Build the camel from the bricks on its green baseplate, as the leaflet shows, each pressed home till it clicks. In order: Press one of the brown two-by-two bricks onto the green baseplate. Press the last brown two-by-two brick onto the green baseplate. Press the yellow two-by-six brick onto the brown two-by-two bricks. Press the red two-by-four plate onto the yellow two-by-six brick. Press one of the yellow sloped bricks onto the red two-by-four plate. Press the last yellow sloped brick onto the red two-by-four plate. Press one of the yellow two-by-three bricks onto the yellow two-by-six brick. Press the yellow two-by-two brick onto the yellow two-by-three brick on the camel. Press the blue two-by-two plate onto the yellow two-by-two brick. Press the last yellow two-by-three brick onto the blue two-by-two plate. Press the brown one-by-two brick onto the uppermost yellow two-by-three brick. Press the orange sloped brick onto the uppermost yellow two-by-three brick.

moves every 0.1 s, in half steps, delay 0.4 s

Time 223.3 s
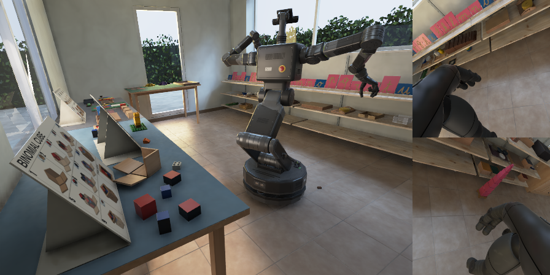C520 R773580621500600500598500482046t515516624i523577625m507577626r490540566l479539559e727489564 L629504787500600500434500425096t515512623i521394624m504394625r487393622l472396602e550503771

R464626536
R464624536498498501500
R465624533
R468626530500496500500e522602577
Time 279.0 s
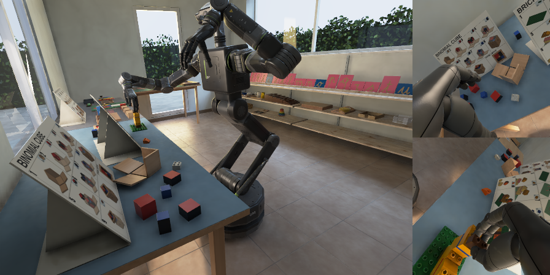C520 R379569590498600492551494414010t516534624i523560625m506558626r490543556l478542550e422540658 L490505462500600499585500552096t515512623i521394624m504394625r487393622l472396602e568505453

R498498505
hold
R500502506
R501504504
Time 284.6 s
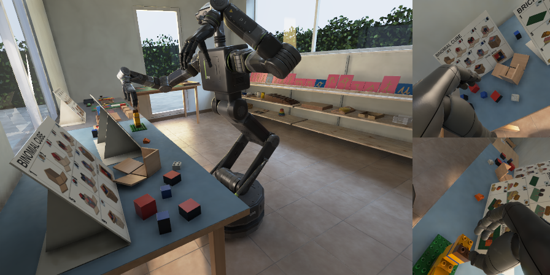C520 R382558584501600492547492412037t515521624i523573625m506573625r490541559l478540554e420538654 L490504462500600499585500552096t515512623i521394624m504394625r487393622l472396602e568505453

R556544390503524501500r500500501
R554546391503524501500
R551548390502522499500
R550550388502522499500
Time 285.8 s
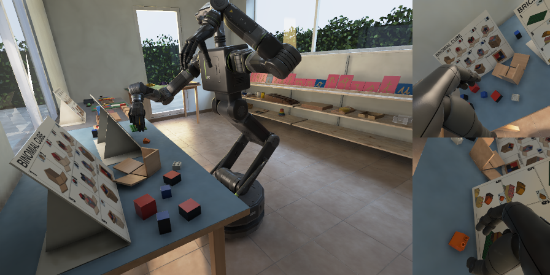C520 R410583522500600500506500400045t515516624i523577625m506577625r490540566l478539559e426555617 L490505461500600499585500552096t515512623i521394624m504394625r487393622l472396602e568505453

R499498503
hold
hold
hold
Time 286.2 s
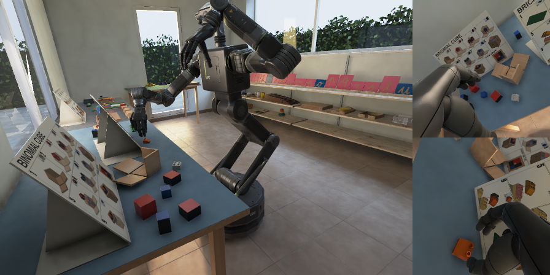C520 R410586521500600500505500400045t515516624i523577625m506577625r490540566l478539559e427557617 L490505462500600499585500552096t515512623i521394624m504394625r487393622l472396602e568505453

R499498504
hold
R499498504
hold
hold
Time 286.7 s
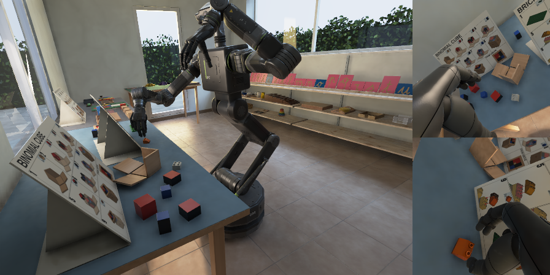C520 R410587521499600500505500400045t515516624i523577625m506577625r490540566l478539559e427557617 L490505461500600499585500552096t515512623i521394624m504394625r487393622l472396602e568505453

R501500504
R501512504
R504524505
R506536506
R506540506
R504536505
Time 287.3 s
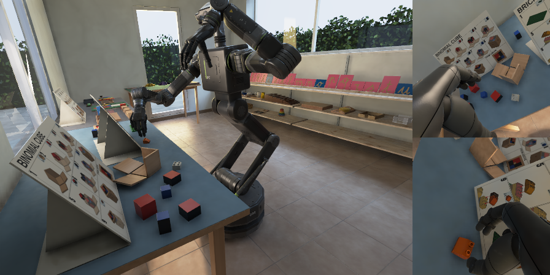C520 R410587521499600500505500400045t515516624i523577625m506577625r490540566l478539559e427557618 L490505461500600499585500552096t515512623i521394624m504394625r487393622l472396602e568505453

R501528504
R499518503
R499510503
hold
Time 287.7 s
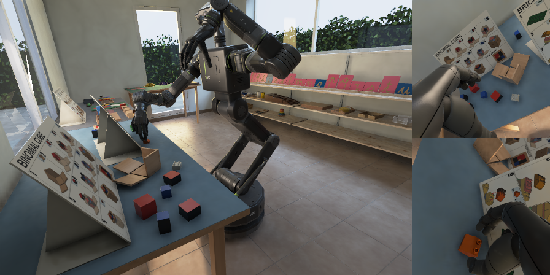C520 R411594522500600500505500400045t515516624i523577625m506577625r490540566l478539559e429560619 L490505461500600499585500552096t515512623i521394624m504394625r487393622l472396602e568505453

R501500502
Ri501501500
hold
hold
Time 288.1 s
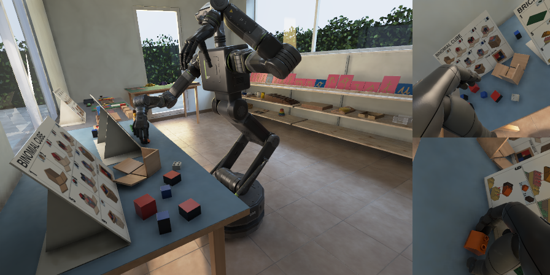C520 R411598522499600500505500400045t515516624i523577625m506577625r490540566l478539559e430560619 L490505461500600499585500552096t515512623i521394624m504394625r487393622l472396602e568505453

hold
hold
R501500502m500501500
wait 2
Rt500505500i500495500m500496500
hold
R501492502m500496500
R501480502t500504500i500495500m500496500
R496464512500506500500t500503500i500495500m500496500
R488456534500516500500t500503500i500495500m500496500
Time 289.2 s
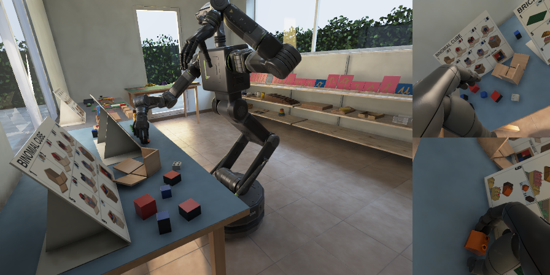C520 R411598522499600500505500400040t515519624i524574625m506574625r490540566l478539559e430560619 L490505461500600499585500552096t515512623i521394624m504394625r487393622l472396602e568505453

R474450560500530500500t500503500i500495500m500496500
R461446585500544500500t500503500i500495500m500496500
R453442598500552500500t500504500i500495500m500496500
R451444605500556500500t500504500i500495500m500496500
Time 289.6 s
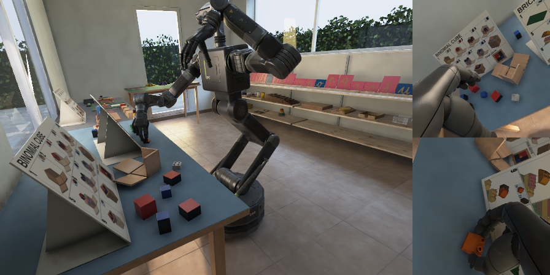C520 R410592524500600500500500400031t515523624i524568625m506570625r490540566l478539559e429559621 L490505461500600499585500552096t515512623i521394624m504394625r487393622l472396602e568505453

R450442606500558500500t500504500i500495500m500496500
R449442604500558500500t500504500i500495500m500496500
R447440605502558499500t500504500i500495500m500496500
R448440607501558497500t500504500i500495500m500496500
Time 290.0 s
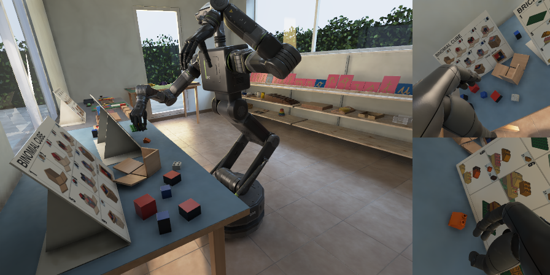C520 R402582542499600500468500405021t515527624i524562625m506565625r490540566l478539559e428558636 L490505462500600499585500552096t515512623i521394624m504394625r487393622l472396602e568505453

R450440608502558499500t500504500i500494500m500495500
R452442607500558500500t500504500i500494500m500495500
R456450600500554500500t500504500m500495500
R460468581502546499500t500504500m500495500
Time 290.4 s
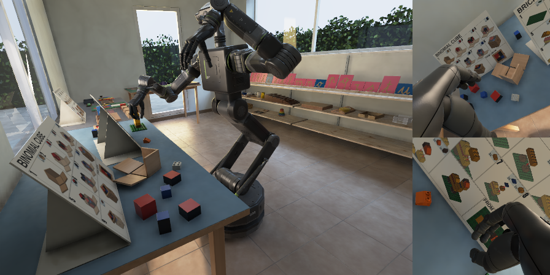C520 R392571562500600500434500425011t515532624i524556626m506560625r490540566l478539559e428554650 L490505462500600499585500552096t515512623i521394624m504394625r487393622l472396602e568505453

R471490556502532499500t500504500m500495500
R484514529t500504500m500497500
R495522510t500504500
Rt500502500i499500500
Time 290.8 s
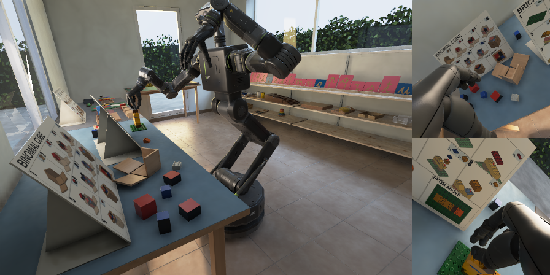C520 R384561581499600500412499453000t515537624i524550626m506553625r490540566l478539559e429550659 L490505462500600499585500552096t515512623i521394624m504394625r487393622l472396602e568505453

Rt501514495i498493497m499493497r500500499l500500499
R500500500t503527487i496487493m498487492r500500497l501500497
Rt505535480i495482491m498483489
Ri494484492r500500497l501501497
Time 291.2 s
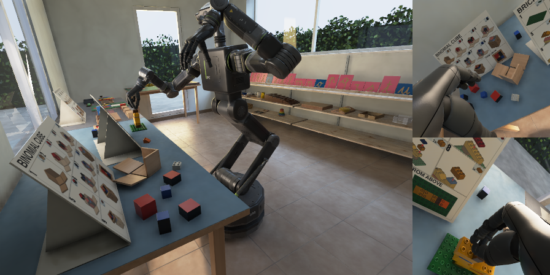C520 R382564585500600500409500459000t515540625i524551626m506551625r490540566l478539559e430550661 L490505462500600499585500552096t515512623i521394624m504394625r487393622l472396602e568505453

Rt504531482m497486491r500500497l501501497
Ri495483491m498486491r500500497
R499498498r500500497l500500498
Rr500501497l500500498
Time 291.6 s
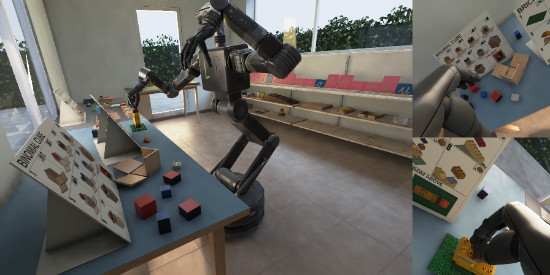C520 R382564585500600500409500459000t516546622i524549625m506548624r490540563l479539556e430550661 L490505462500600499585500552096t515512623i521394624m504394625r487393622l472396602e568505453

Rl500500498
Rr500501498l500501498
Rr499501498
R501496502t504528484
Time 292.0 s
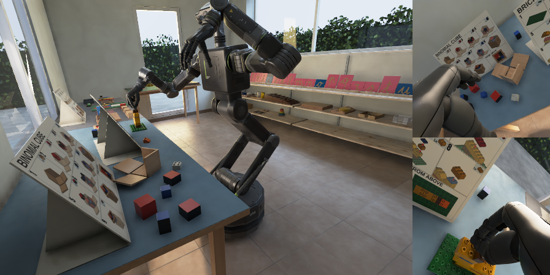C520 R382564584500600500409500459000t515546622i523549625m506548624r490541558l479540553e430550661 L490505462500600499585500552096t515512623i521394624m504394625r487393622l472396602e568505453

R501476502t503516492i498494497m499496496r500500501l500500501
R503456497500498500500t500490501i502514502m500513501r500499504l500499503
R512462475500488500500t500474502i501525500m501525502r500499509l501498507
R525488449500474500500t500472503i501520501m501526502l500499504
R537514422500458500500t500479501i499516499l500500502
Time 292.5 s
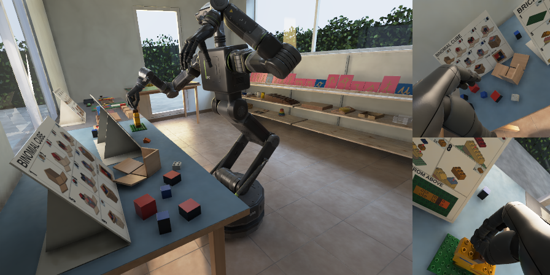C520 R382563584500600500409500459000t515546622i523550625m506548624r490541557l479541551e430550661 L490505462500600499585500552096t515512623i521394624m504394625r487393622l472396602e568505453

R544528405500448500500l500500502
R550542398500442500500r500500501
R552546400500442500500i500501500
R552550400499444498500l500500501
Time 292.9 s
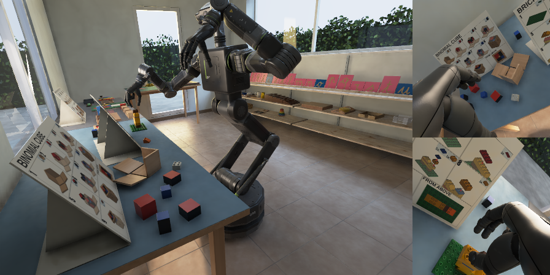C520 R386559576499600500416500445039t515520624i524573626m506575625r490540565l478539557e426549655 L490505462500600499585500552096t515512623i521394624m504394625r487393622l472396602e568505453

R552550398497444499500
R552548398498442501500
R551546400498442501500
R546544400498444501500
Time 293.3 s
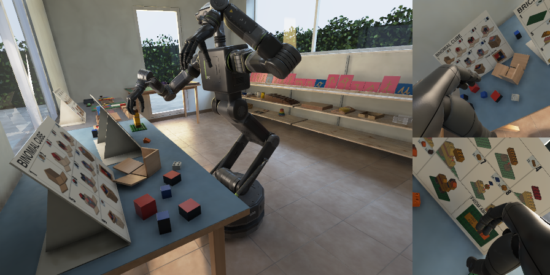C520 R395568556500600501443501418045t515517624i524577625m506577625r490540566l478539559e426554644 L490505462500600499585500552096t515512623i521394624m504394625r487393622l472396602e568505453

R542546401498446501500
R537544416498454501500
R529540437498464501500
R520534466497480499500
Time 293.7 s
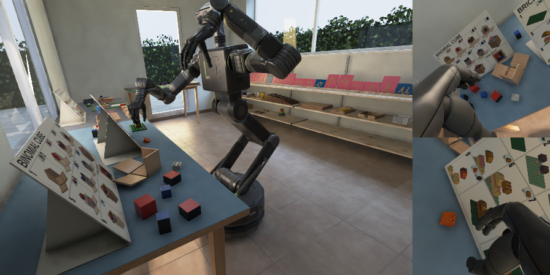C520 R405578535500600501479501402045t515517624i524577625m506577625r490540566l478539559e426556630 L490505461500600499585500552096t515512623i521394624m504394625r487393622l472396602e568505453

R509526489
R503516501500500500500
hold
R501500502500500500500
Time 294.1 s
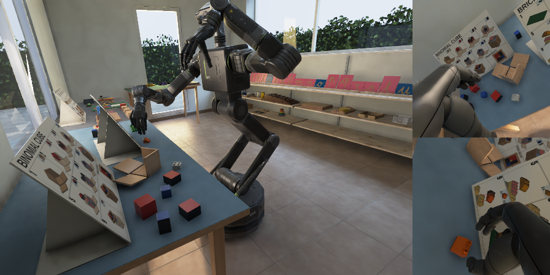C520 R411586522499600500504500400045t515517624i524577625m506577625r490540566l478539559e427557618 L490505461500600499585500552096t515512623i521394624m504394625r487393622l472396602e568505453

R501498502
hold
hold
hold
